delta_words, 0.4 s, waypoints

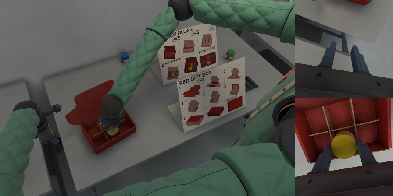R -138 956 559, -12 98 17, 82 0 58, 52. L -354 859 439, 11 99 8, 57 0 -82, 32. Base. Camera 1076, 3 80 61, 100 -4 0

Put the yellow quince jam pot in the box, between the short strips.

R left 1 down 7 cw 1 close 10 L right 0 B500500500
